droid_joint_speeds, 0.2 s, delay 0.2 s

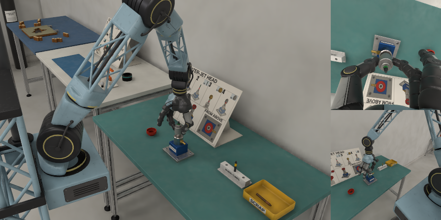R joints 19 33 43 121 -34 40 -60, 584 153 940, 0 0 -100, -29 96 0, 30, tips 0 -28 175, 30 95 176, 0 25 177, -30 94 176. Torso joints 506. Camera -50 -953 1734, 40 78 -48, 89 -46 0

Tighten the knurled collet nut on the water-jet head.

[-0.26, -0.10, -0.31, -0.01, 0.27, -0.03, 1.21, 0.90, 0.000, 0.000, 0.000, 0.000, 0.000, 0.000, 0.000, 0.000, 0.000, 0.000, 0.000, 0.000, -0.008]
